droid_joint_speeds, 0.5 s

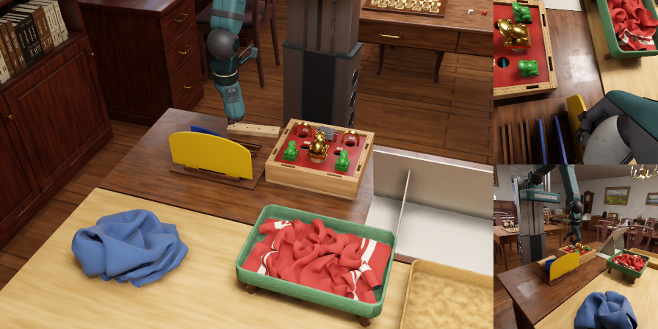R joints 0 68 86 27 -44, 545 -11 198, -43 -42 -80, 57 56 -60, 10, tips 15 9 124, 19 33 77, 5 37 70. Torso joints 936. Base. Camera 1563 618 972, -68 -39 -62, -47 88 -5

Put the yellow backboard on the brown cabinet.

[0.20, 0.25, -0.53, 0.27, 0.65, 0.88, 0.000, 0.000, 0.000, 0.002, 0.005, -0.011, 0.000, 0.000, 0.000, 0.000, 0.000, 0.000, 0.000]
